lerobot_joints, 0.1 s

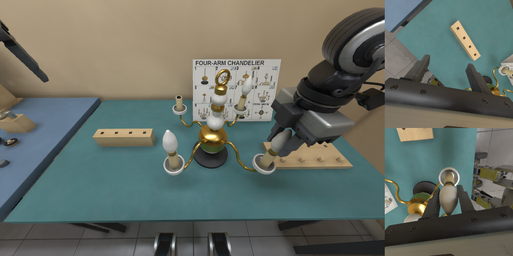R joints 123 61 -108 133 -71 87 -29, 308 -206 228, 1 1 -100, -99 -16 -1, 34. L joints 134 73 -99 112 -76 110 -101, 365 354 356, 20 8 -98, 64 -77 7, 76. Torso joints 363. Base. Head 0 46. Camera 121 1 477, 70 0 -72, 0 -100 0
{"right_j1.pos": 123.3, "right_j2.pos": 60.8, "right_j3.pos": -107.5, "right_j4.pos": 133.4, "right_j5.pos": -70.5, "right_j6.pos": 87.2, "right_j7.pos": -29.3, "right_grip.pos": 31, "left_j1.pos": 134.2, "left_j2.pos": 73.3, "left_j3.pos": -98.6, "left_j4.pos": 112.4, "left_j5.pos": -76.3, "left_j6.pos": 110.2, "left_j7.pos": -100.6, "left_grip.pos": 69, "t1.pos": 362.6, "forward.pos": 0.0, "left.pos": 0.0, "turn_left.pos": 0.0, "pan.pos": -0.1, "tilt.pos": 45.8}

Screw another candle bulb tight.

{"right_j1.pos": 124.9, "right_j2.pos": 60.5, "right_j3.pos": -109.2, "right_j4.pos": 133.7, "right_j5.pos": -70.4, "right_j6.pos": 86.8, "right_j7.pos": -0.8, "right_grip.pos": 0, "left_j1.pos": 134.2, "left_j2.pos": 73.3, "left_j3.pos": -98.7, "left_j4.pos": 112.4, "left_j5.pos": -76.3, "left_j6.pos": 110.1, "left_j7.pos": -100.7, "left_grip.pos": 69, "t1.pos": 362.8, "forward.pos": -0.2, "left.pos": 0.0, "turn_left.pos": 0.0, "pan.pos": 0.0, "tilt.pos": 45.7}
